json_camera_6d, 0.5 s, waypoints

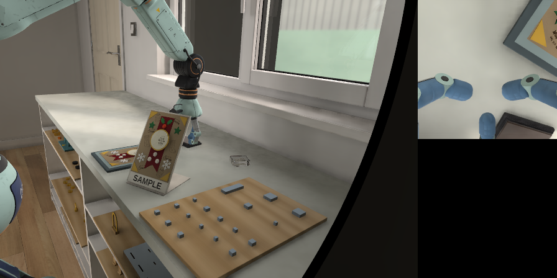R -75 9 1004, -5 95 31, -59 -28 76, 35, tips 0 -25 133, 22 13 133, -22 13 132. Base. Camera 373, 4 -95 -31
{"arm": {"position": [-0.075, 0.009, 1.004], "rotation": [-0.806, 0.143, -0.574, -0.589, -0.276, 0.759], "gripper": 0.035, "thumb": [0.000, -0.025, 0.133], "index": [0.022, 0.013, 0.133], "middle": [-0.022, 0.013, 0.132]}, "base": [0.000, 0.000, 0.000]}

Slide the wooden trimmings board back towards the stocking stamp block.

{"arm": {"position": [0.018, 0.034, 0.928], "rotation": [-0.812, 0.143, -0.566, -0.582, -0.276, 0.765], "gripper": 0.035, "thumb": [0.000, -0.026, 0.133], "index": [0.022, 0.013, 0.133], "middle": [-0.022, 0.013, 0.133]}, "base": [0.000, 0.000, 0.000]}
